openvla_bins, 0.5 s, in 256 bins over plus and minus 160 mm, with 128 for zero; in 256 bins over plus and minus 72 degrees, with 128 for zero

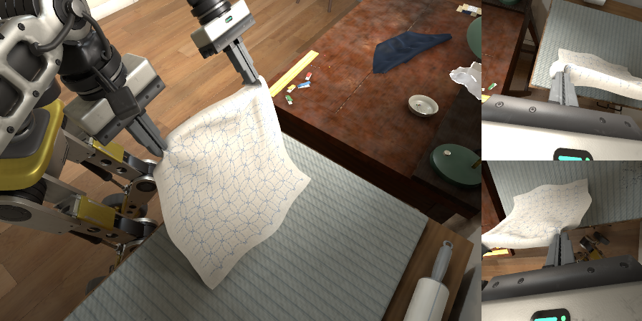R -127 -23 461, 30 58 76, -59 74 -33, 2. L 18 -164 596, 50 75 43, -60 66 -44, 2. Camera 611, 2 -59 -80

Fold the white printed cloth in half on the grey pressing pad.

128 108 87 127 133 122 0 126 106 88 122 134 121 0
